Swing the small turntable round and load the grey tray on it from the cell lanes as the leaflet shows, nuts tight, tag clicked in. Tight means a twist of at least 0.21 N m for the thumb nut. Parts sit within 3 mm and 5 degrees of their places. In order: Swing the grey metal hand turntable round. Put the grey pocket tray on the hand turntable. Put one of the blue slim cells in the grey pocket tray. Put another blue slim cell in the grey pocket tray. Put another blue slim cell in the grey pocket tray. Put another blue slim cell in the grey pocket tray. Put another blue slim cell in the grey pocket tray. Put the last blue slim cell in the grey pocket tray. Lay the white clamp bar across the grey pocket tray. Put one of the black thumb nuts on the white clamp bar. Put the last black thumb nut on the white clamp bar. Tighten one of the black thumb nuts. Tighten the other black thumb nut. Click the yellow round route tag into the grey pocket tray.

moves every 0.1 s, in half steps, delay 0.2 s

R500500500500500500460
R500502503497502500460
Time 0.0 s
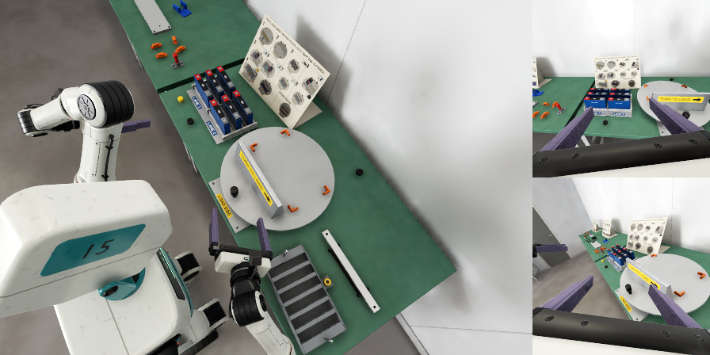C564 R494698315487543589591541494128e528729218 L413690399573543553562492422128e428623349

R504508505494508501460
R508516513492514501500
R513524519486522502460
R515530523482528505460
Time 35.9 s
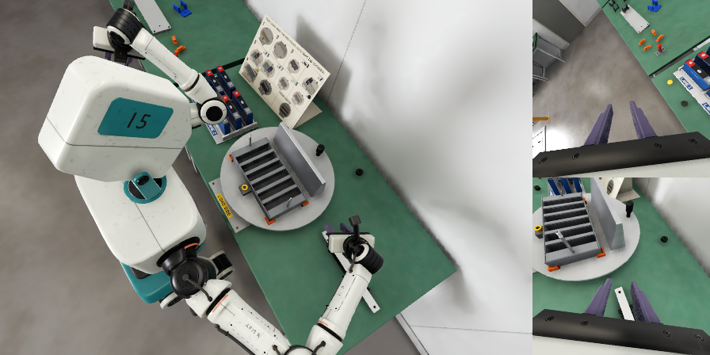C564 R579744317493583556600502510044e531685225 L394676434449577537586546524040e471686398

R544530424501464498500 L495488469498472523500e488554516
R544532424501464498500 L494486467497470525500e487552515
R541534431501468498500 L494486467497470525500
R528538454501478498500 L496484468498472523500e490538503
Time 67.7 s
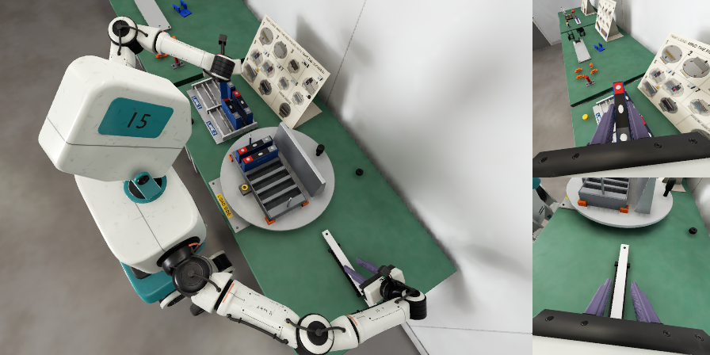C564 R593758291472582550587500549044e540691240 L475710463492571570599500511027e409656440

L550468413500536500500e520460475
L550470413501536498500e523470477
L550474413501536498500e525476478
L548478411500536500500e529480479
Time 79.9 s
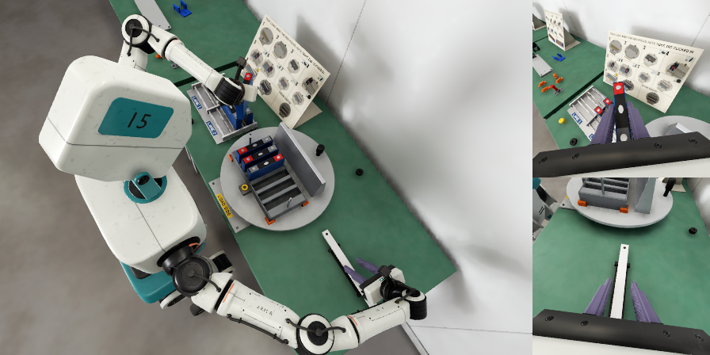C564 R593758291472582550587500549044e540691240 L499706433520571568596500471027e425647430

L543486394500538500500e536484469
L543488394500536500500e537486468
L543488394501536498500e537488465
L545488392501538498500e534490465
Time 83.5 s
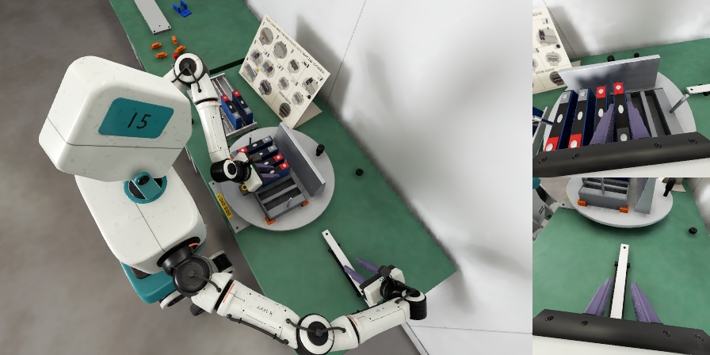C564 R593758291472582550587500549044e540691240 L525740369562570534549499413027e459660410

hold
L500500500500500500510
L500500500500500500506
hold
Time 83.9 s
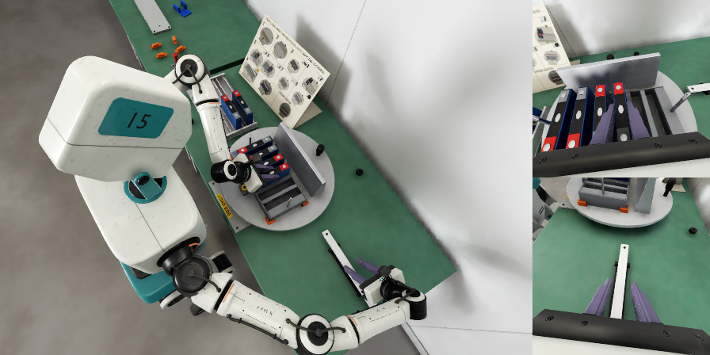C564 R593758291472582550587500549044e540691240 L525740369562571534549499413027e459660410

hold
hold
hold
hold
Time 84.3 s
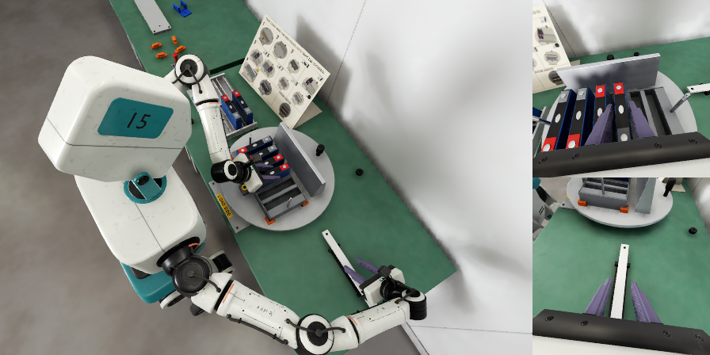C564 R593758291472582550587500549044e540691240 L525740369562571534549499413033e459660410

hold
hold
hold
L500502500
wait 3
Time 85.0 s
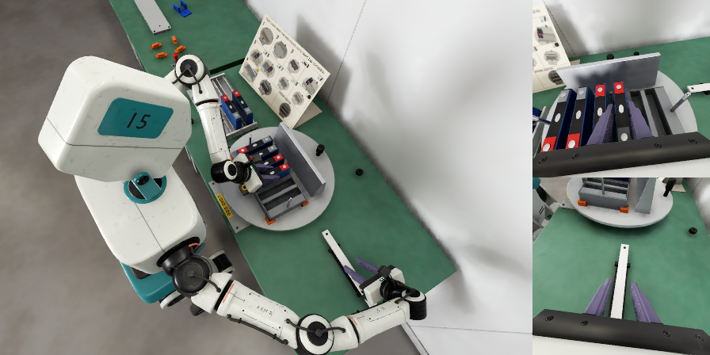C564 R593758291472582550587500549044e540691240 L525741369562571534549499413033e459660410

L500486500
L500468500
L499442502e477464508
L498424506500504500500e465454512
L496428517500510500500
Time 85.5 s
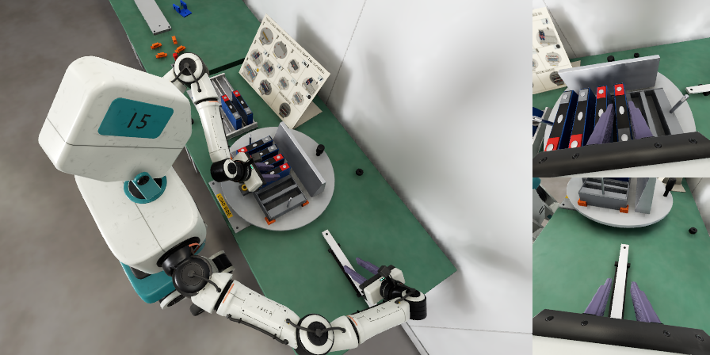C564 R593758291472582550587500549044e540691240 L525736369562571534549499413033e457656411

L494442530500514500507
L489464546502522501500
L488482558500528503500
L485494566500532503500
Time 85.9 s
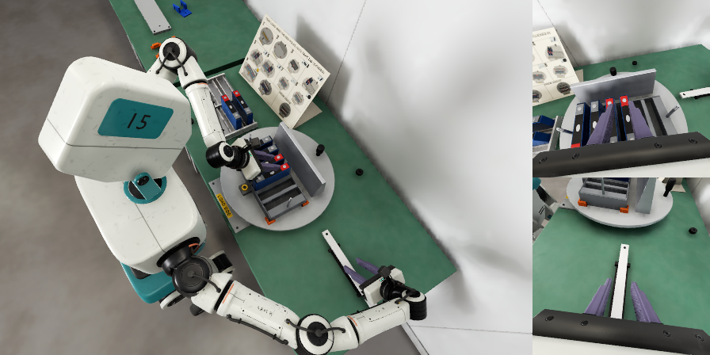C564 R593758291472582550587500549044e540691240 L524721374565571528541499409033e444651421

L483502569502536501500e394528577
L481506572500536503500e389532566
L481506572500536503500e391536553
L481506572500536503500e399536539
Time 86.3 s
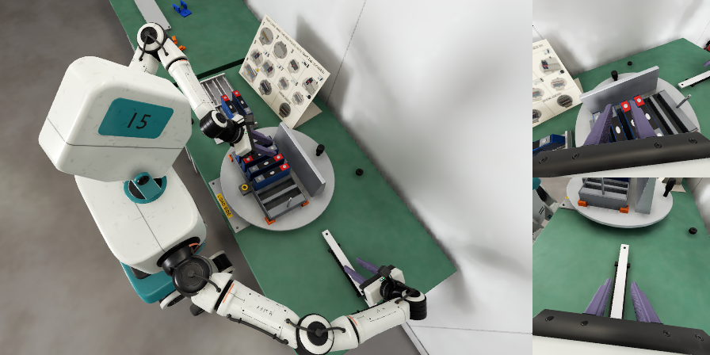C564 R593758291472582550587500549044e540691240 L520721389569572512517501401040e422657437

L481506572502538504500
L479508571503538502500
L474512568502536501500
L468516566502536501500
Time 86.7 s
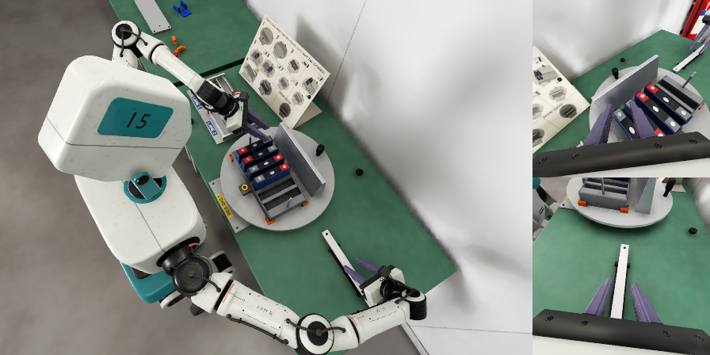C564 R593758291472582550587500549044e540690240 L516722405568573493489501401040e402665444

L462520564502538501500
L456526562502538501500
L453530560503538502500
L450534557503538502500
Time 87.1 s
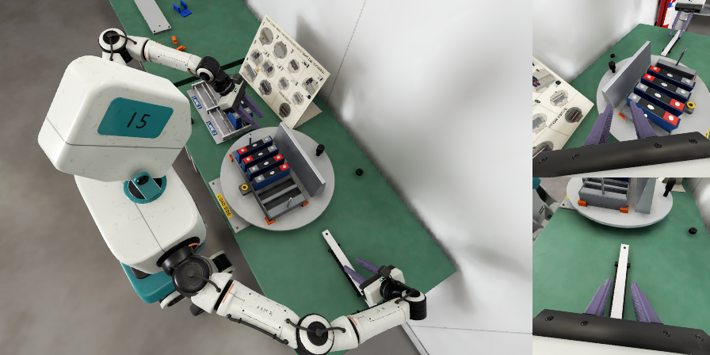C564 R593758291472582550587500549044e540690240 L509726419563574476463501407040e390675446

L448534556500538503500
L447534558500538503500
L448534559503538502500
L448534559503536502500e522504503
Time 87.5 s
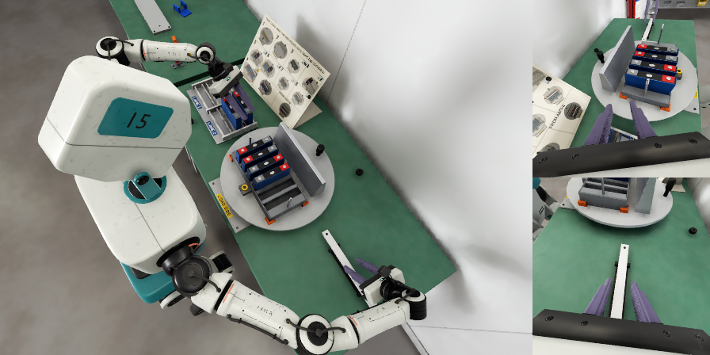C564 R593758291472582550587500549044e540690240 L497733432553575460438501421040e388682446

L450534557502534504500e529504504
L457528550503530502500
L464524541502526501500
L474516526502518501500
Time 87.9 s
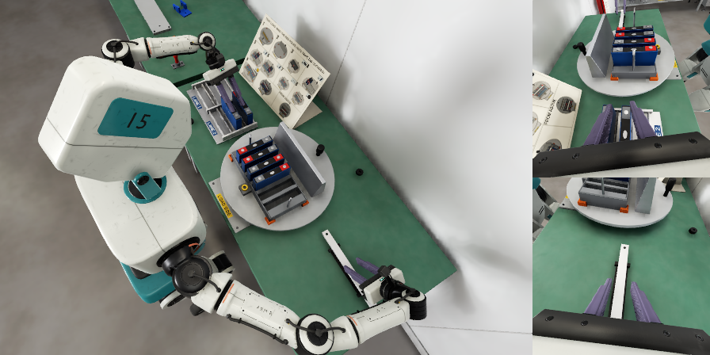C564 R593758291472582550587500549044e540691240 L486740445539576448420500440040e393684447

L484510516502510501500
L493504507502504501500
hold
hold
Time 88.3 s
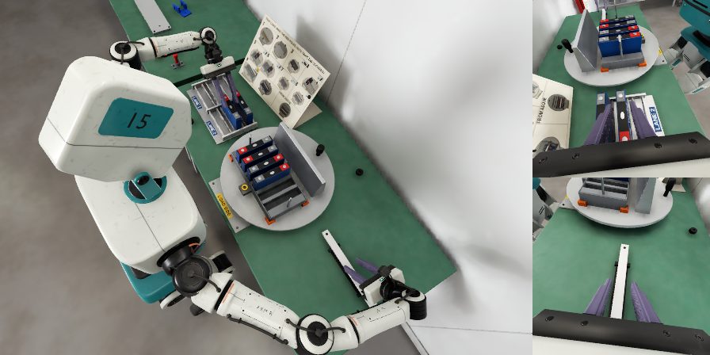C564 R593758291472582550587500549044e540691240 L481743450533576444414501450040e396685447

hold
hold
L502516501500502500500
L503530502
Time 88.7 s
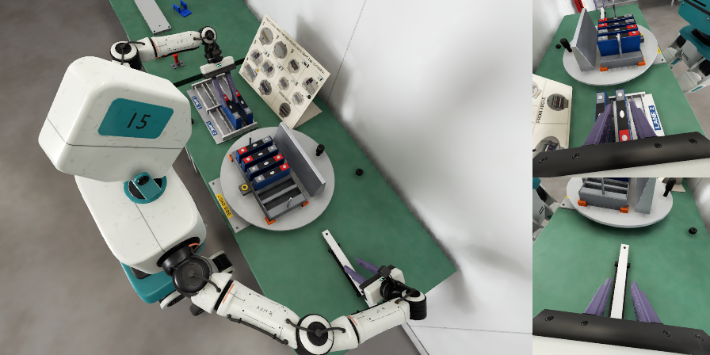C564 R593758291472582550587500549044e540691240 L481743450533577444413501450040e396685447

L502538501499502502500
L500540500
L500536500
L502528501
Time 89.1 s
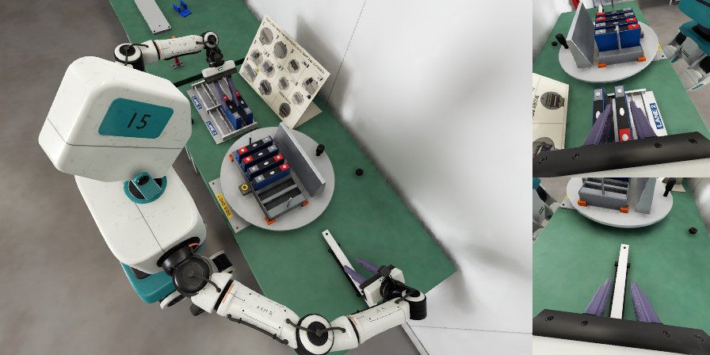C564 R593758291472582550587500549044e540691240 L481751450531576443413500451040e398688447

L502516501
L500506500
hold
L499498502502500501460
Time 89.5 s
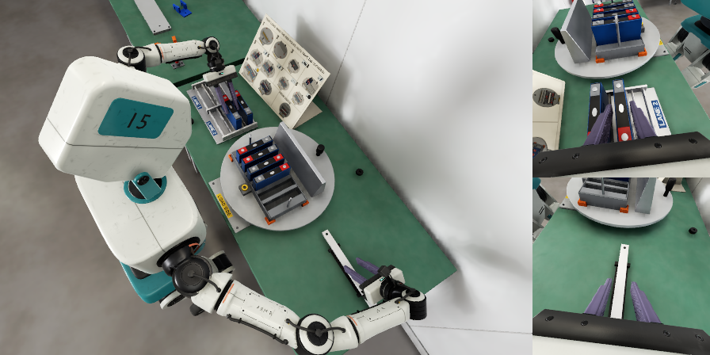C564 R593758291472582550587500549044e540691240 L482755450531576443413500451040e399689447

hold
L500500500500500500500
hold
hold
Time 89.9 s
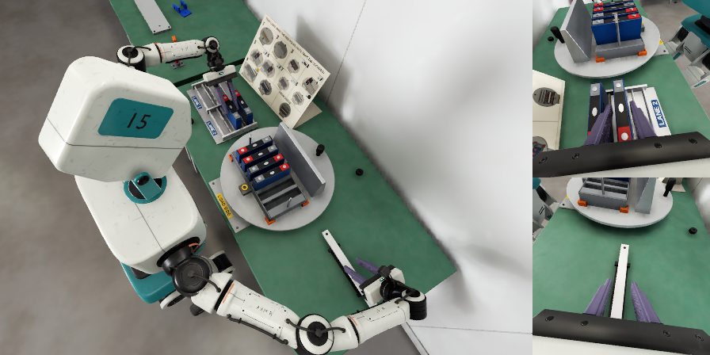C564 R593758291472582550587500549044e540691240 L481754450531577444413500451027e399689447

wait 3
L501486498
L501468498
L503432500
L502406497e496464499
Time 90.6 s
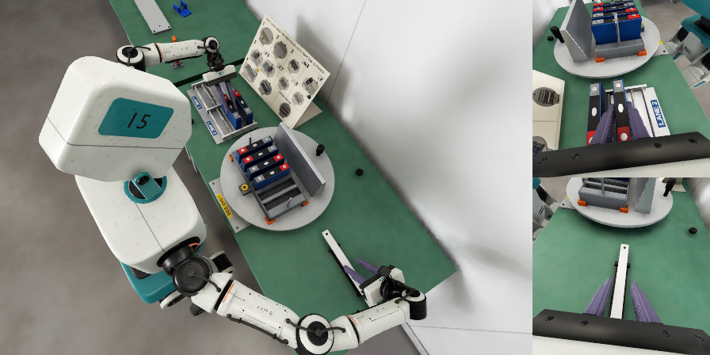C564 R593758291472582550587500549044e540691240 L481753450531577444413499451027e398688447

L507394493500496497500e491458499
L512402486500492497500
L522416472498486499500
L533432460498478499500
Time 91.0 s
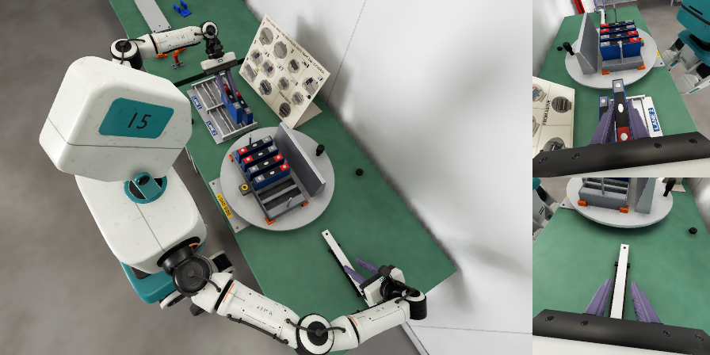C564 R593758291472582550587500549044e540691240 L483733449533577445414500449027e396680447

L545442446498472499500
L549452437498468499500
L553458432498466499500
L555458433498464499500e498476496
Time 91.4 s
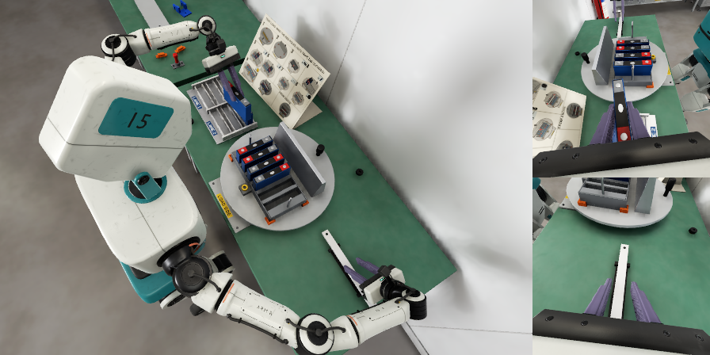C564 R593758291472582550587500549044e540691240 L492721438543577453426500432027e392677446

L555458433498464499500e506468495
L555460433498464499500e516464494
L555460433498464499500e527460492
L553460432498464499500e535452488
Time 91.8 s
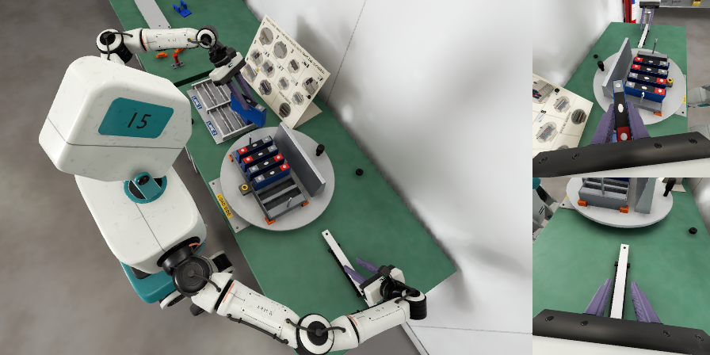C564 R593758291472582550587500549044e540691240 L504713423554577467448500415027e393670445

L548464431500464500500
L544470428501464498500
L538476426500464497500
L530480423498464499500
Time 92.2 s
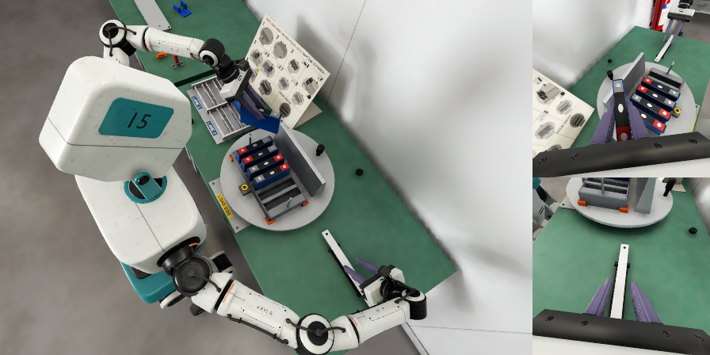C564 R593758291472582550587500549044e540691240 L515707408561577484473501404027e402658442

L524482424498464499500
L521486422498464499500e564426440
L521488422498464499500e568428428
L519488421498464499500e570436418
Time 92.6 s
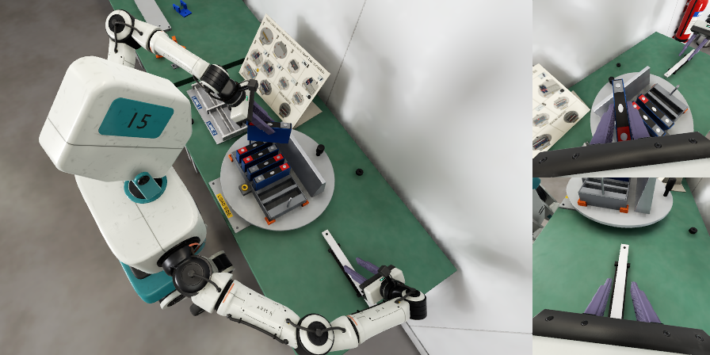C564 R593758291472582550587500549044e540691240 L521704391564577501500501400027e416643431

L519488421498464499500e572446409
L519488421498466499500e569454402
L518494427500468497500e563466400
L516504433500470497500e557480406
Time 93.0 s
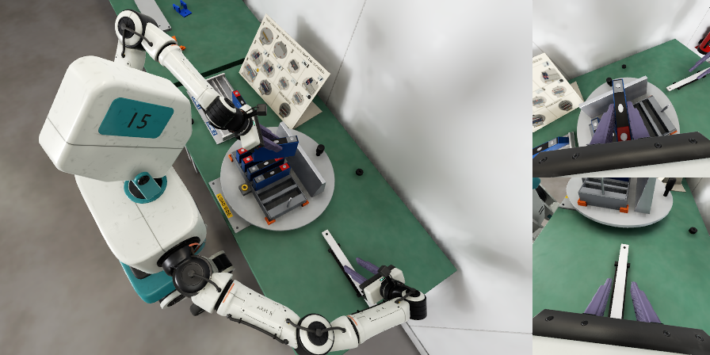C564 R593758291472582550587500549044e540690240 L526703373561577518527500404027e432631411

L512522445500476497500e552494419
L507542459498482499500e547504437
L503564475498488499500e541514456
L501576488e539522469
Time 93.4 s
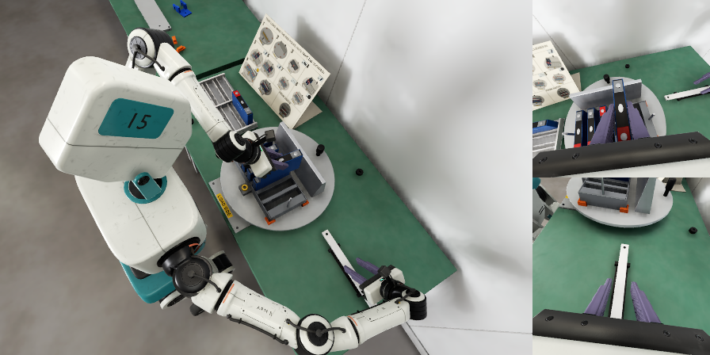C564 R593758291472582550587500549044e540690240 L529709361557577529545500411027e444629393

L498576496500498500500
L497564500
L497544500
L497524500
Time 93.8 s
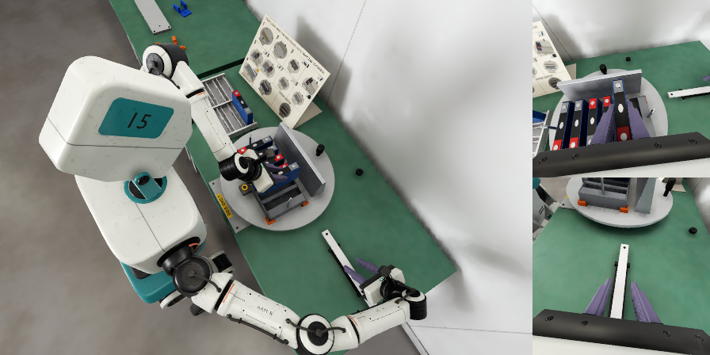C564 R593758291472582550587500549044e540691240 L529725359556577530548499412027e451633389

L498508499
hold
hold
L497494500
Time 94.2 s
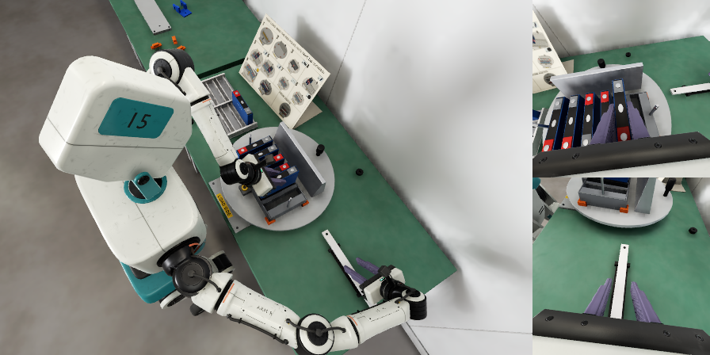C564 R593758291472582550587500549044e540691240 L529729359556577530548499412027e453635388

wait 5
L498494499
hold
hold
L501504498503498500500
L501516498
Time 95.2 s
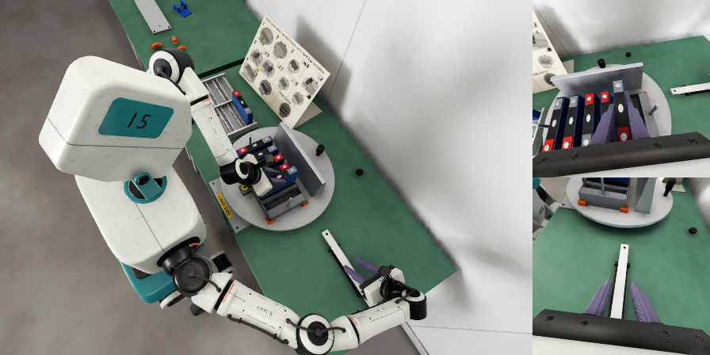C564 R593758291472582550587500549044e540691240 L529729359556577530548499412027e453635388

L501522498
L498520499
L498522499
L497528500
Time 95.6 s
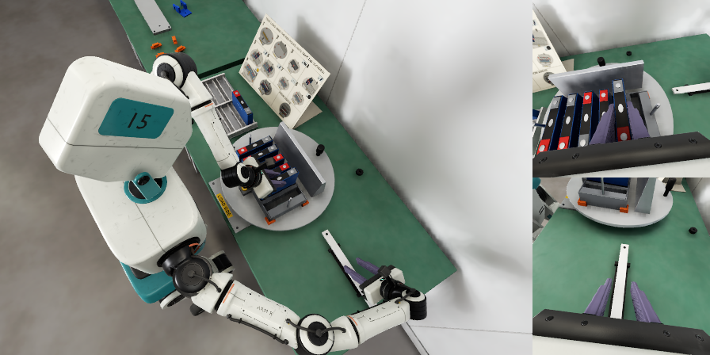C564 R593758291472582550587500549044e540691240 L530733359556577532549500413027e456637386

L498526499e520526507
L498520499e518528513
L498508499
hold
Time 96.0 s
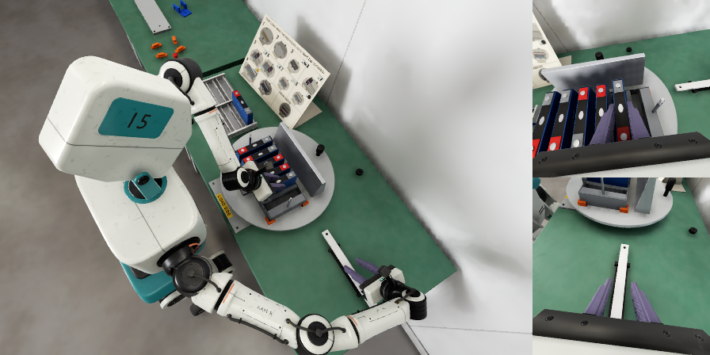C564 R593758291472582550587500549044e540690240 L530740359556577532549500413027e459642387

L498496499
hold
L500500500500500500510
L498500499500500500506
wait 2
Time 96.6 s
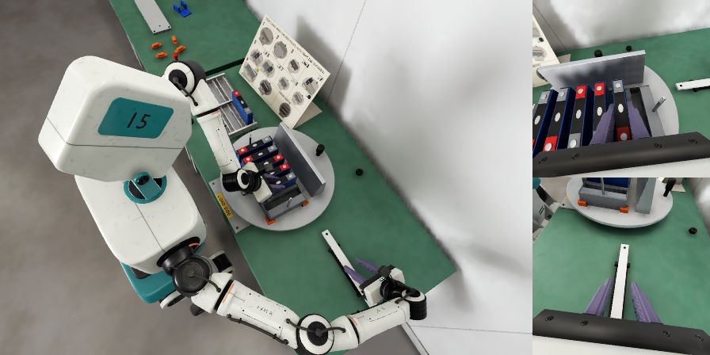C564 R593758291472582550587500549044e540691240 L530741359556577531549500413027e460643388

hold
hold
hold
hold
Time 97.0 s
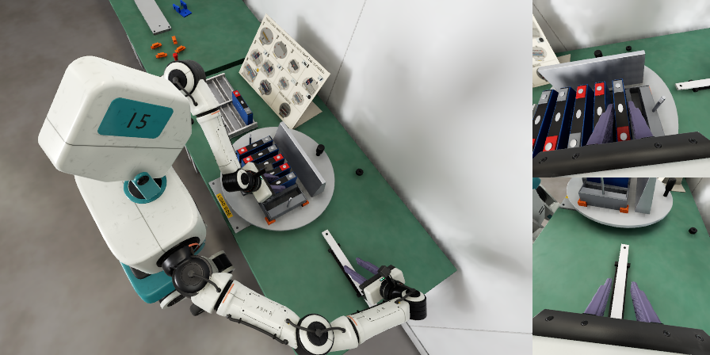C564 R593758291472582550587500549044e540691240 L530741359556577531549500413033e460643388

L500500500
L500498500
L500486500
L500468500
L499444504
L497426510500502500500
L493428520500510500500
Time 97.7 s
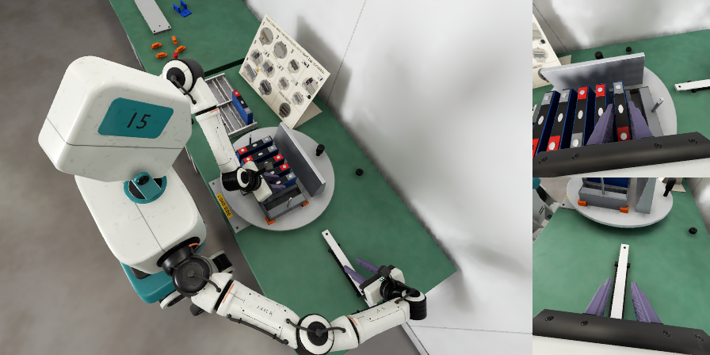C564 R593758291472582550587500549044e540691240 L530736359556577531549500413033e457640389

L490442532500516500507e447472551
L485462548500522500500e440482568
L481480562500528500500e434496586
L476496572500532500500e428510598
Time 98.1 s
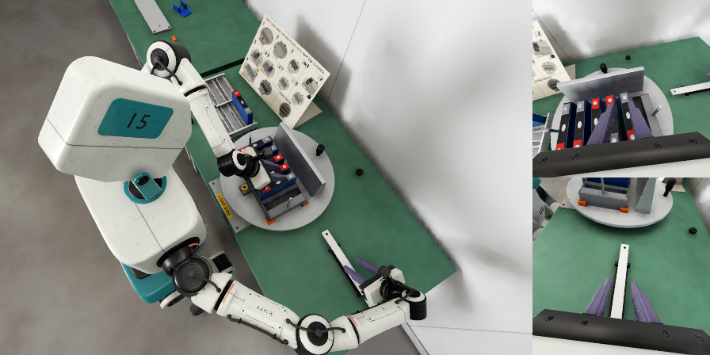C564 R593758291472582550587500549044e540691240 L528722365559577526541500409033e445634401

L475504578500536500500e420524600
L473506579500536500500e410532596
L473506579500536500500
L472506578502536501500
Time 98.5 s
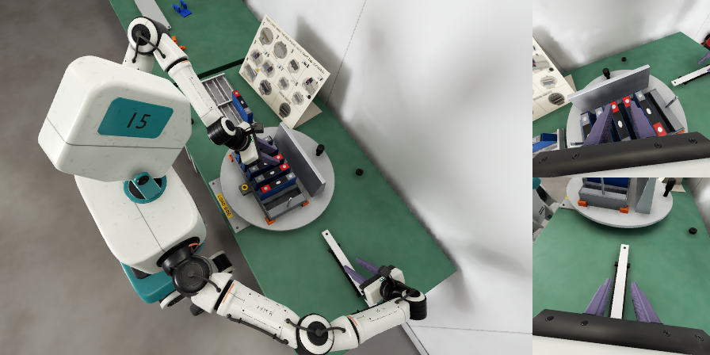C564 R593758291472582550587500549044e540691240 L523721381564576511517500401040e427638422

L471506580502536501500
L471508580500536500500
L472510578500538500500
L472516578502538501500
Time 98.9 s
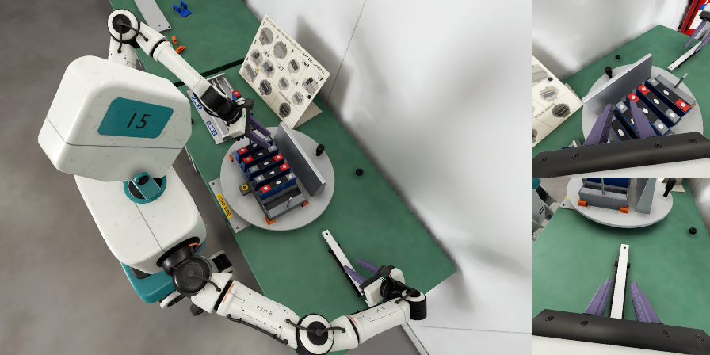C564 R593758291472582550587500549044e540691240 L516722398564576493490500401040e407650437

L472520578502538501500
L469526579502538501500
L469530579503538500500
L469534579501538498500
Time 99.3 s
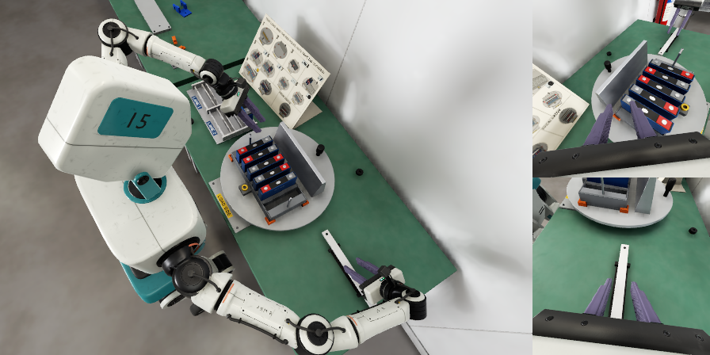C564 R593758291472582550587500549044e540691240 L510726415559577476463499407040e395667444

L469534579500538500500
L468534580502536501500
L469532579503536500500e529520504
L469532579503536500500e547518503
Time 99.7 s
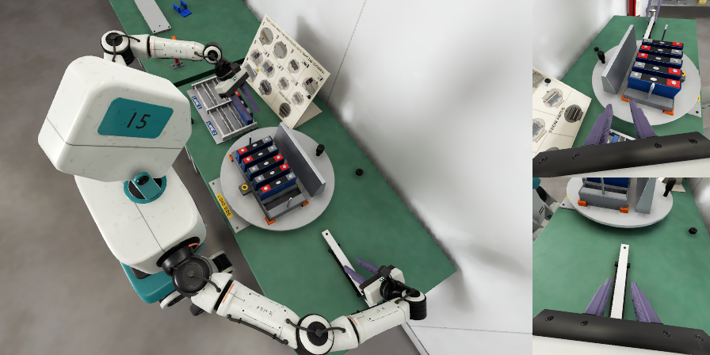C564 R593758291472582550587500549044e540691240 L503733433551576460438499421040e396676446

L469532579502536501500e559520500
L473530569500532500500e564518496
L480524557501526498500e561518494
L485516538503516500500
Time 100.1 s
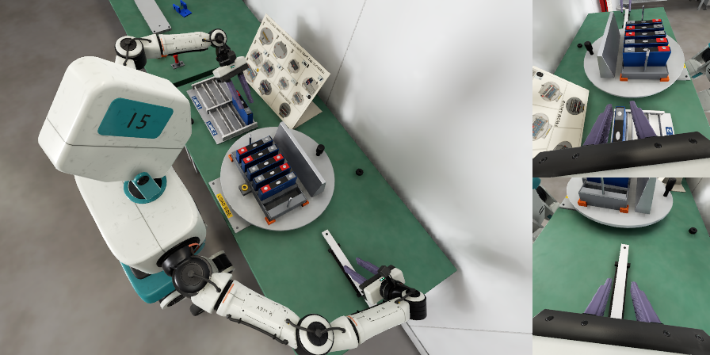C564 R593758291472582550587500549044e540691240 L496740449538576448420500440040e407681447

L491510523503510502500
L496504512
L499502504
hold
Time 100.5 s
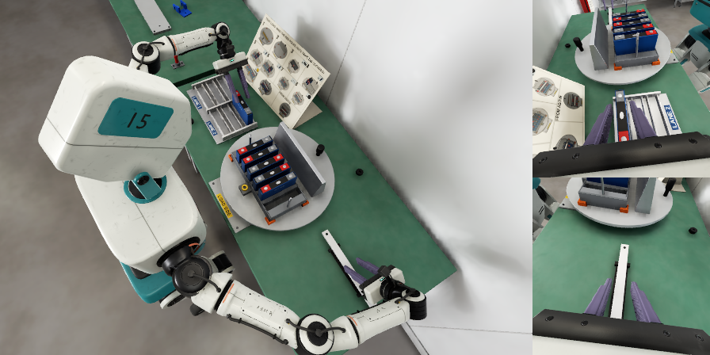C564 R593758291472582550587500549044e540691240 L493743457532577444413500450040e415683446

hold
hold
L502514501
L503528502498500499500
L502540501
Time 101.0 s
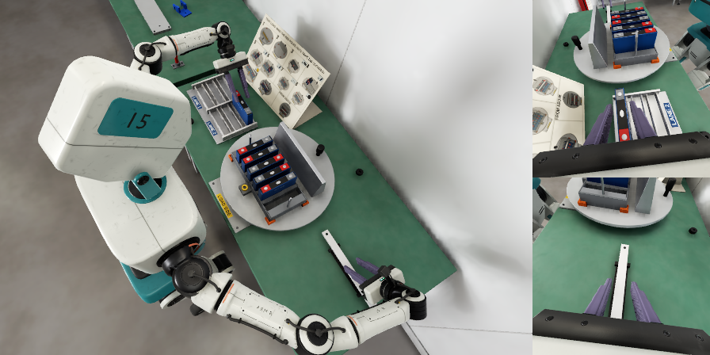C564 R593758291472582550587500549044e540691240 L493743457532577445413500450040e415683446

L502542501
L502536501
L501528498
L500516500
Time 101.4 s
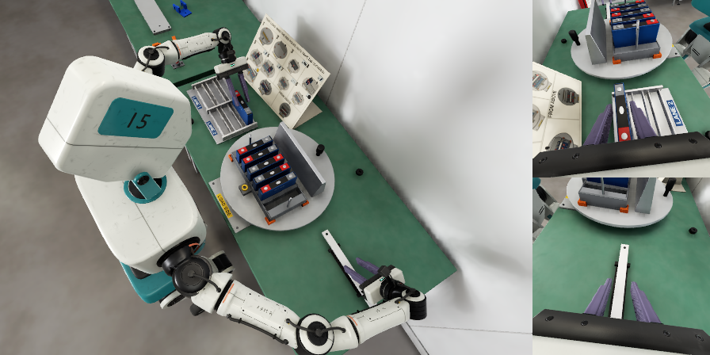C564 R593758291472582550587500549044e540691240 L493752457532576444413500450040e417688445

hold
hold
L500500500500500500460
hold
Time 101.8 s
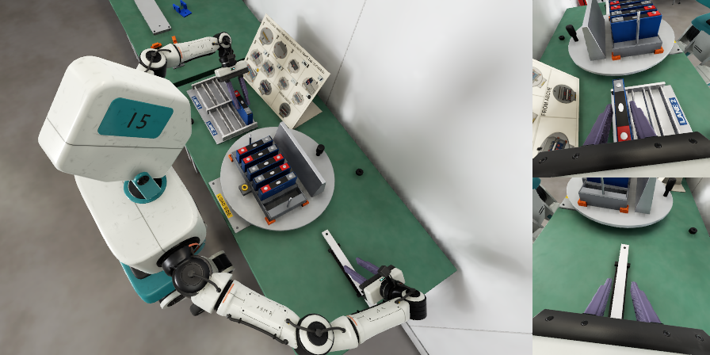C564 R593758291472582550587500549044e540691240 L493754457532576444413500450040e417689445

hold
hold
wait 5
Le493510503
Le493520500
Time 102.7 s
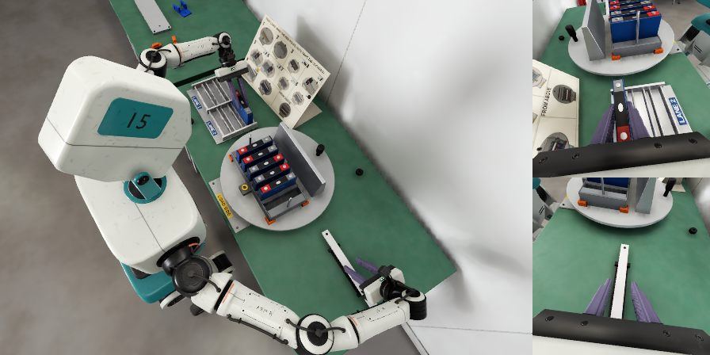C564 R593758291472582550587500549044e540691240 L493754457532576444413500450027e417689445

Re504496505 Le492526501
Le496524499
Le498520499
Le497520498
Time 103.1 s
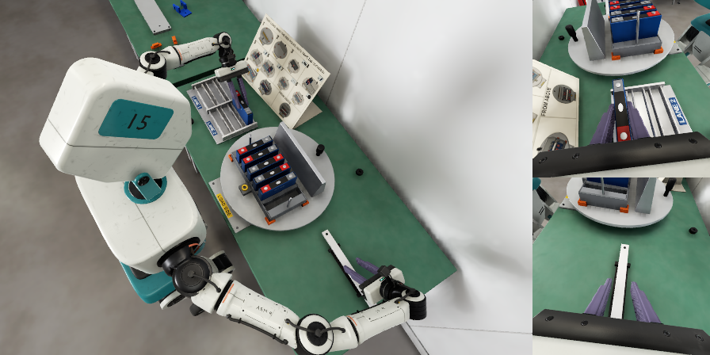C564 R593758291472582550587500549044e540690240 L493754457532576444413500450027e416694445

Le497522498
L502494501
L502480501e498504499
L500456500501500498500
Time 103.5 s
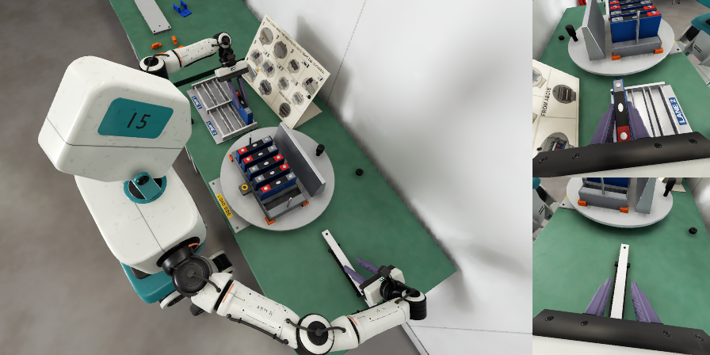C564 R593758291472582550587500549044e540690240 L493754457532576444413500450027e416697445

L500422497
L502398497500498497500
L506396487498496499500
L510408475498490499500
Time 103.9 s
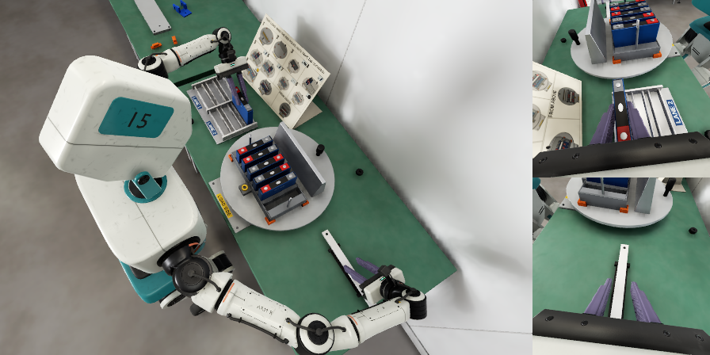C564 R593758291472582550587500549044e540690240 L493744457532577445413500450027e414693446

L516424457498484499500
L522434442498478499500
L529446428498470499500
L534452417498466499500
